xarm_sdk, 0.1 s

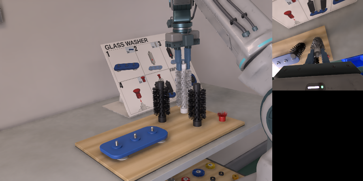R 662 -159 186, 0 0 -100, 0 -100 0, 23. Camera -234 418 434, 88 -38 -29, -42 -91 -7
arm.set_servo_cartesian([661.6, -159.3, 186.3, 180.0, 0.1, -0.1])
arm.set_gripper_position(177)

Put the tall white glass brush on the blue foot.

arm.set_servo_cartesian([661.7, -159.2, 189.1, 180.0, 0.0, -0.1])
arm.set_gripper_position(0)
